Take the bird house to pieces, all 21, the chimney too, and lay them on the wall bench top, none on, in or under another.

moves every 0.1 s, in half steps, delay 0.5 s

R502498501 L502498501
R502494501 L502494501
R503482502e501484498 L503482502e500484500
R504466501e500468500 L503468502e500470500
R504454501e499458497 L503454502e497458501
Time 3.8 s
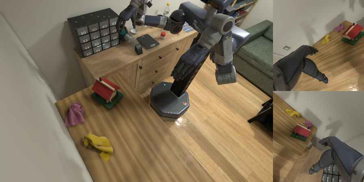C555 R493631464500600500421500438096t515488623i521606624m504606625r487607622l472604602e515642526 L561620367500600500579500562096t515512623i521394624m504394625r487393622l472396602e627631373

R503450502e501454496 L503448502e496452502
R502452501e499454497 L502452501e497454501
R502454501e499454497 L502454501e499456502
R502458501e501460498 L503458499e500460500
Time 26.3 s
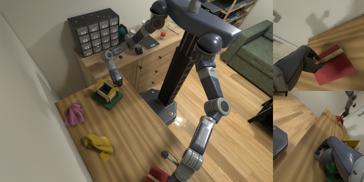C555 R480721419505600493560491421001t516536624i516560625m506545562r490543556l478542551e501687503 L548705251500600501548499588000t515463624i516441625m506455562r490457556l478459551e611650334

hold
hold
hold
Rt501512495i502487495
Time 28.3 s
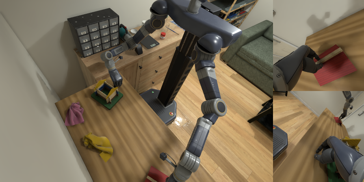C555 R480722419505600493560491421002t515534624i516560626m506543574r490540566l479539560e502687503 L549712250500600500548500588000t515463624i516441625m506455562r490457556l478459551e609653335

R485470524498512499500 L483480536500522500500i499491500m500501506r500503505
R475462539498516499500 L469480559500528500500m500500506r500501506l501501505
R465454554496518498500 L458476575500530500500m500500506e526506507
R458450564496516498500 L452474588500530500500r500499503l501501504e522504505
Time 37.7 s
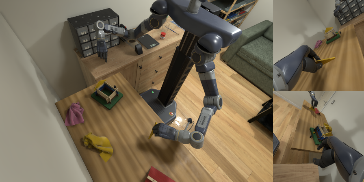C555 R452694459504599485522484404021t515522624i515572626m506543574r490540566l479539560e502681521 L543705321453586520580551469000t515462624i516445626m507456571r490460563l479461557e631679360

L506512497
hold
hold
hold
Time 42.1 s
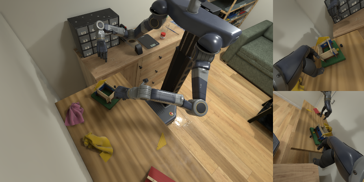C555 R452694459504599485522484404021t515522624i515572626m506543574r490540566l479539560e502681521 L483689372482598510587520455023t515479624i515427626m507456574r490460566l479461559e592663340

L434494553494504490500
L447498542494504490500
L465502529495502493500
L479502518
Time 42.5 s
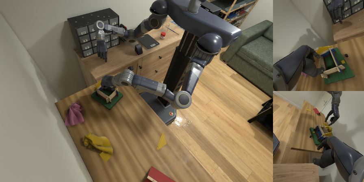C555 R452694459504599485522484404021t515522624i515572626m506543574r490540566l479539560e502681521 L465686387490599505587511451023t515479624i515427626m507456574r490460566l479461559e567652344

L492502507498500499500
hold
hold
hold
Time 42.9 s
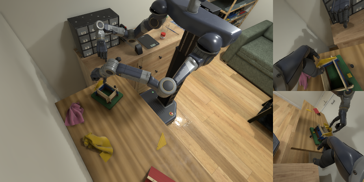C555 R452694459504599485522484404021t515522624i515572626m506543574r490540566l479539560e502681521 L451685399499600501586501448023t515479624i515427626m507456574r490460566l479461559e547644357

hold
hold
L505498498
hold
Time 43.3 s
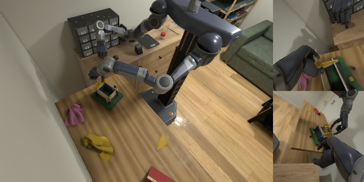C555 R452694459504599485522484404021t515522624i515572626m506543574r490540566l479539560e502681521 L448685400500600500586499448023t515479624i515427626m507456574r490460566l479461559e543642362

L505500498
hold
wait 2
L502508501t500495500i500507500
L502518501
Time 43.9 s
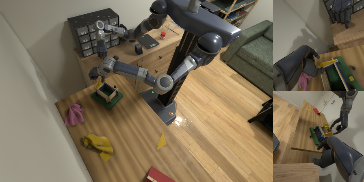C555 R452694459504599485522484404021t515522624i515572626m506543574r490540566l479539560e502681521 L449685400500600500586500448023t515479624i515427626m507456574r490460566l479461559e543642361

L504526502t500495500i500507500
L504526502t500496500i500507499
L502524501t500496500i500507500
L503520499t500496500i500506500
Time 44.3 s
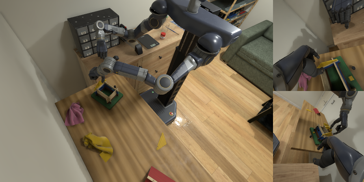C555 R452694459504599485522484404021t515522624i515572626m506543574r490540566l479539560e502681521 L449686400500600500586500448023t515479624i515427626m507456574r490460566l479461559e543642361

L503514499t500495500i501505500
L503508499t500495500i501507500
Lt500495500i501506500
Lt500495500i501506500
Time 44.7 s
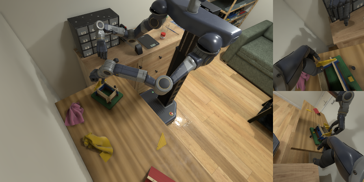C555 R452694459504599485522484404021t515522624i515572626m506543574r490540566l479539560e502681521 L449691401500600500586500448012t515473624i515436626m507456574r490460566l479461559e544645362

Lt500495500i501505499
Lt499495500i500504499
Lt500497500i500502500
Lt500497499i500504499m500500499r500500499l500500499
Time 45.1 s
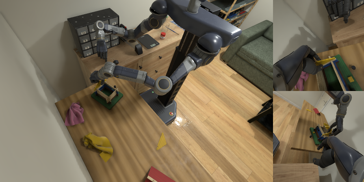C555 R452694459504599485522484404021t515522624i515572626m506543574r490540566l479539560e502681521 L449695400500600500586500448003t515468624i516443626m507456574r490460566l479461559e544647363

L504494500m500500498r500500498l500500498
L504490500t501496498i501506498m500500497
L503486499r500499498e496488498
L503482499
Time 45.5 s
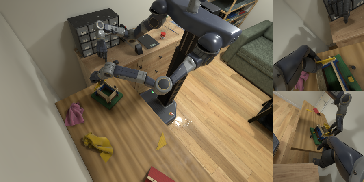C555 R452694459504599485522484404021t515522624i515572626m506543574r490540566l479539560e502681521 L449695400500600500586500448000t515464625i517447626m507456574r490460566l479461559e544647363

L503478499
L504478500
L504484500
hold
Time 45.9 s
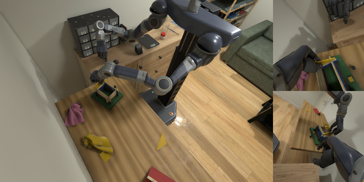C555 R452694459504599485522484404021t515522624i515572626m506543574r490540566l479539560e502681521 L449693401500600500586500448000t515464625i517449626m507456572r490460564l478461558e544647363

L503498499
hold
L504498497501500503500
L505488491504494509500
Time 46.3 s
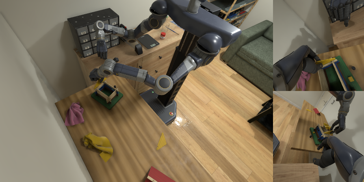C555 R452694459504599485522484404021t515522624i515572626m506543574r490540566l479539560e502681521 L449689401500600500586500448000t515464624i517449625m507456571r490459563l478461557e544644362

L507478479506488514500
L508474450508484520500
L508478425508484520500e550516456
L509490405508486520500e552524462
L507500395508486520500e552530469
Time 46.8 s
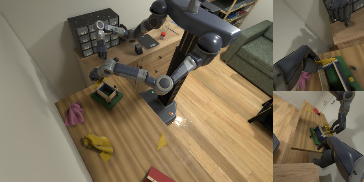C555 R452694459504599485522484404021t515522624i515572626m506543574r490540566l479539560e502681521 L449689400499600500586501449000t515464624i517449625m507456571r490459563l478461557e544644361

L507506391508486520500e551534475
L507508391508486520500e545534483
L508514394508484520500
L508524398508484520500
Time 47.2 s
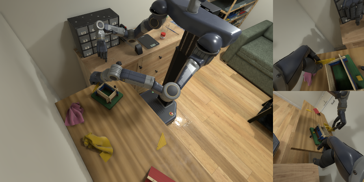C555 R452693459504599485522484404021t515522624i515572626m506543574r490540566l479539560e502681521 L449684388484599505590516459000t515464624i517449625m507456571r490459563l478461557e552647353

L507550413508486520500
L507572431508486520500
L504590457506484519500
L504594479505484521500e511564548
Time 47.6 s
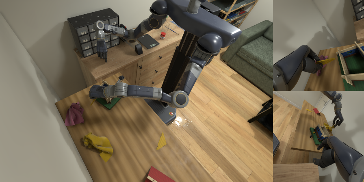C555 R452694459504599485522484404021t515522624i515572626m506543574r490540566l479539560e502681521 L449685364469595508590532471000t515464624i517449625m507456571r490459563l478461557e564654347

L505586494507484522500
L505570498506486519500
L506550501504490513500
L504532500503492508500
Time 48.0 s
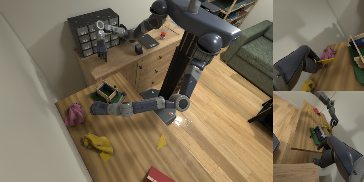C555 R452694459504599485522484404021t515522624i515572626m506543574r490540566l479539560e502681521 L450698346454588509587547484000t515464624i517449625m507456571r490459563l478461557e571666350

L503514499500496504500
hold
L502496501
hold
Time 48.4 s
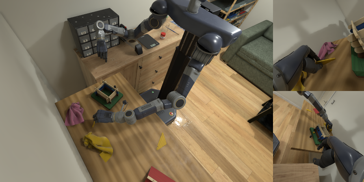C555 R452694459504599485522484404021t515522624i515572626m506543574r490540566l479539560e502681521 L450716344441581508581559496000t515464624i517449625m507456571r490459563l478461557e573679361

hold
hold
hold
L504496502
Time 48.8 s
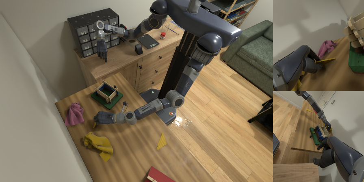C555 R452694459504599485522484404021t515522624i515572626m506543574r490540566l479539560e502681521 L450719344439579507579561498000t515464624i517449625m507456571r490459563l478461557e572682366

hold
L502498501
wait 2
L504498500t500498500i500502500
L506496501t500501500i500501500
L509496500t500502500i500499500
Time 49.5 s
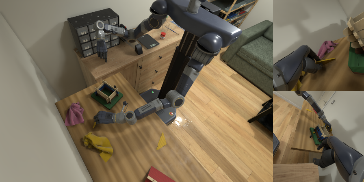C555 R452694459504599485522484404021t515522624i515572626m506543574r490540566l479539560e502681521 L450718344439579507579561498000t515464624i517449625m507456571r490459563l478461557e573682365

L512496499t500503500i499496500
L515494501t500503500i499492501
L520494501t500507500i498486500m500500501r500500501l500500501
L525490500t500515500i498479501m500500502r500500502
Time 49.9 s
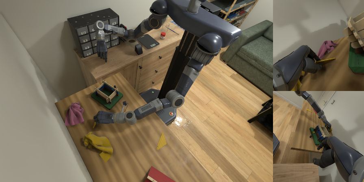C555 R452694459504599485522484404021t515522624i515572626m506543574r490540566l479539560e502681521 L450718344439579507579561498000t515464624i516448626m507456571r490459563l478461557e572682366

L528484499t500512500i499481500l500500502
L527476500t500506500i500489499m500500502l501500501
L521470502501500498500i500496499r500501501e525496482
L513470505503492495500r500501501e522486471
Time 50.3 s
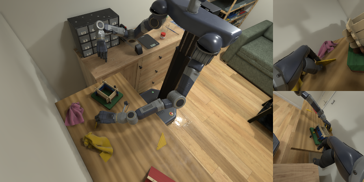C555 R452694459504599485522484404021t515522624i515572626m506543574r490540566l479539560e502681521 L452718344439579507579561498001t515468625i516447626m507456571r490459563l478461557e575683365

L505472507506484489500e516482470
L501472512506482489500e507482474
L498472517506484489500e498490487
L498470521506484489500e489504508
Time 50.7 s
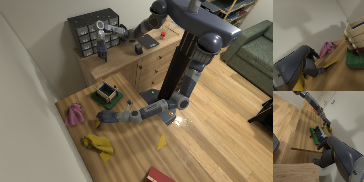C555 R452694459504599485522484404021t515522624i515572626m506543574r490540566l479539560e502681521 L457714344439579507579561498023t515480625i515427626m507456574r490459565l479461559e581685364

L499470520506480489500e484514523
L497470523506476485500
L497466528507472483500
L496468534507470483500
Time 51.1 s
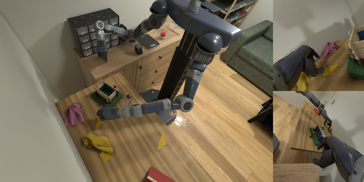C555 R452694459504599485522484404021t515522624i515572626m506543574r490540566l479539560e502681521 L458708346444583503583556508023t515479625i515427626m507456574r490460566l479461559e585682358

L497472537507470483500
L497476541507470481500
L496478543507470481500
L495482545507470481500
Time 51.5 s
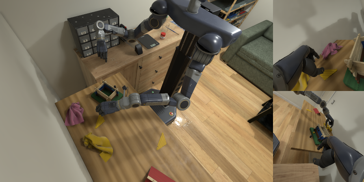C555 R452694459504599485522484404021t515522624i515572626m506543574r490540566l479539560e502681521 L457702351453588499585546524023t515479625i515427626m507456574r490460566l479461559e582684362

L495486545507470481500
L494488546507472483500
L495490545507472483500
L497492546507472481500
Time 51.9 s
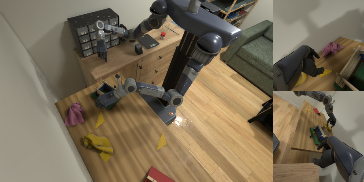C555 R452694459504599485522484404021t515522624i515572626m506543574r490540566l479539560e502681521 L457696359466594495583533546023t515479625i515427626m507456574r490460566l479461559e572684368

L496492547509472482500
L495496545509470482500
L496500543507472483500
L498506535505480487500
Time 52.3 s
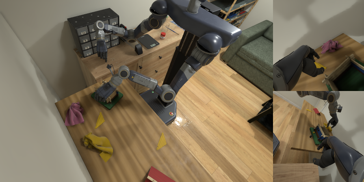C555 R452694459504599485522484404021t515522624i515572626m506543574r490540566l479539560e502681521 L455694369480598494574519565023t515479625i515427626m507456574r490460566l479461559e559679373

L500510522504488493500
L503508511502494496500
L504502502
hold
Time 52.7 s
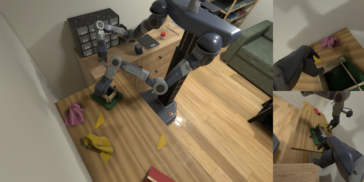C555 R452694459504599485522484404021t515522624i515572626m506543574r490540566l479539560e502681521 L454693380494600498558505581023t515479625i515427626m507456574r490460566l479461559e547670381

hold
hold
hold
L503500499
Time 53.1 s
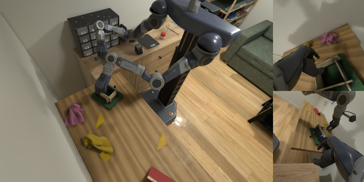C555 R452694459504599485522484404021t515522624i515572626m506543574r490540566l479539560e502681521 L454695384500600500552500586023t515479625i515427626m507456574r490460566l479461559e541666386

hold
L504500497
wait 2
L503508499t500496500i500503500
L504516500t500494500i500505500
L504520500t500494500i500505500
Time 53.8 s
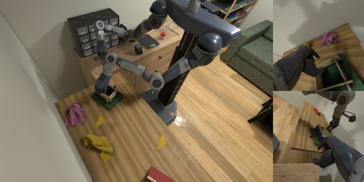C555 R452694459504599485522484404021t515522624i515572626m506543574r490540566l479539560e502681521 L454695384500600500552500585023t515479625i515427626m507456574r490460566l479461559e541666386

L503518499t500494500i500506500
L502516501t500495500i500506500
L502510501t500495500i500506500
Lt500495500i500506500
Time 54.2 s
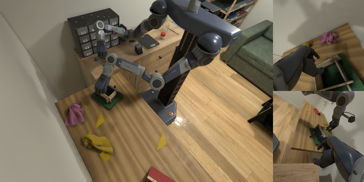C555 R452694459504599485522484404021t515522624i515572626m506543574r490540566l479539560e502681521 L454697384500600500552500585021t515478625i515428626m507456574r490460566l479461559e542666386

Lt500495500i501506500
L504498500t500495500i501506500
Lt500494500i501506500
Lt500494500i501506500
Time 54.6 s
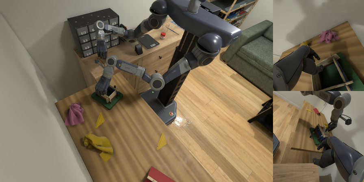C555 R452694459504599485522484404021t515522624i515572626m506543574r490540566l479539560e502681521 L454701384500600500552500585010t515471625i515435626m507456574r490460566l479461559e543668387

Lt500494500i501506500
L503494499t500497499
L503490499t500497498i500504498m500500499r500500499l500500499
L503486499m500500498r500500498
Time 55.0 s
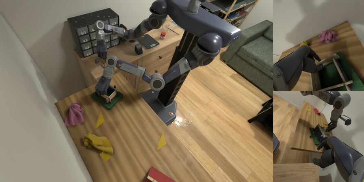C555 R452694459504599485522484404021t515522624i515572626m506543574r490540566l479539560e502681521 L454701384500600500552500585001t515465625i516442626m507456574r490460566l479461559e543668387

L503482499m500500497l500500498
L503478499i500502499r500499498
L504478500e492486494
L504486500
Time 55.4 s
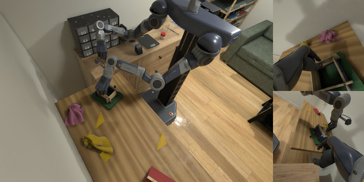C555 R452694459504599485522484404021t515522624i515572626m506543574r490540566l479539560e502681521 L454700384500600500552500585000t515461625i517445626m507456574r490460566l479461559e543668387

hold
L503498499
hold
L503496499500502500500
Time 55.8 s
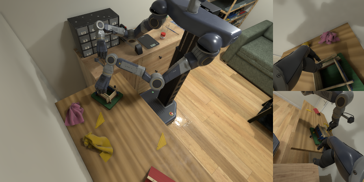C555 R452694459504599485522484404021t515522624i515572626m506543574r490540566l479539560e502681521 L454696384500600500552500585000t515461624i516446626m507456571r490460563l479461557e542667386

L505488494497514505500
L511480483496526512500
L523478465494530515500
L530480448494532515500
L531488440494532515500
L533496436495532513500
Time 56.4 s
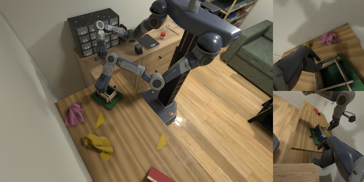C555 R452694459504599485522484404021t515522624i515572626m506543574r490540566l479539560e502681521 L454695384500600500552500585000t515461624i516445626m507456571r490459563l479461557e542666385

L533502436495532513500
L532504433494530515500
L534510434494530515500e572530474
L533516436496532516500
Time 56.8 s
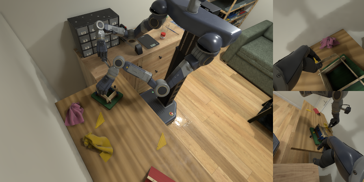C555 R452694459504599485522484404021t515522624i515572626m506543574r490540566l479539560e502681521 L457691377490599497569510572000t515461624i516445626m507456571r490459563l479461557e551673377

L530528441496532516500
L528538447494532515500
L522552457494532512500
L518560469495532513500
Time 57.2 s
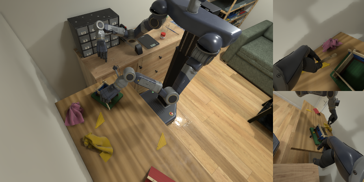C555 R452694459504599485522484404021t515522624i515572626m506543574r490540566l479539560e502681521 L464691362478598496583520552000t515461624i516445626m507456571r490459563l479461557e567682370

L512566481494532515500
L508568489494532515500
L505566494494532515500
L505558496494530515500
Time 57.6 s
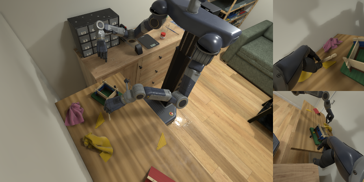C555 R452694459504599485522484404021t515522624i515572626m506543574r490540566l479539560e502681521 L469697350467594500590532530000t515461624i516445626m507456571r490459563l479461557e582687367

L503542499496522512500
L502526501496514507500
L504512502498506504500
hold
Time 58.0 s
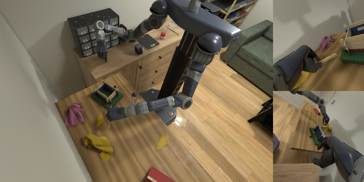C555 R452694459504599485522484404021t515522624i515572626m506543574r490540566l479539560e502681521 L471711345458590505590542506000t515461624i516445626m507456571r490459563l479461557e589689367

hold
hold
hold
hold
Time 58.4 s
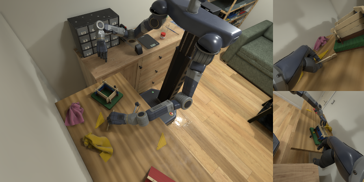C555 R452694459504599485522484404021t515522624i515572626m506543574r490540566l479539560e502681521 L472721344451587510586549490000t515461624i516445626m507456571r490459563l479461557e588689367

hold
L501496503
hold
L502498501
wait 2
Lt500499500i500502500
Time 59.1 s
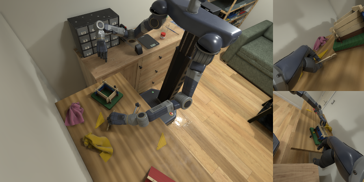C555 R452694459504599485522484404021t515522624i515572626m506543574r490540566l479539560e502681521 L472722345451587510586550490000t515461624i516445626m507456571r490459563l479461557e588689367

Lt500499500i500501500
L504498500t500502500i500499500
Lt500503500i500497500
Lt500504500i499495500
Lt500508500i499491500m500500501r500500501l500500501
Lt500509500i499490500m500500502r500500502
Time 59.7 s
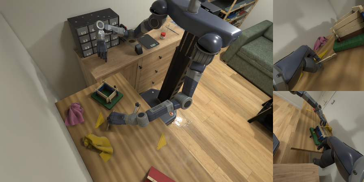C555 R452694459504599485522484404021t515522624i515572626m506543574r490540566l479539560e502681521 L472722345451587510586550490000t515462624i516445626m507456571r490459563l479461557e588689367

Lt500508500l500500502
Lt500508501m500500502
Lt500508501r500501501
Lt500508501
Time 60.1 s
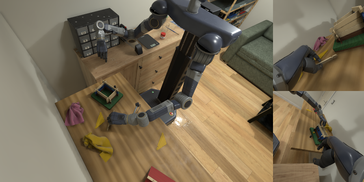C555 R452694459504599485522484404021t515522624i515572626m506543574r490540566l479539560e502681521 L472721345451587510586550490001t515465624i516442626m507456571r490459563l479461557e588690367

Lt500508501
Lt500508501
Lt500508501
Lt500509501
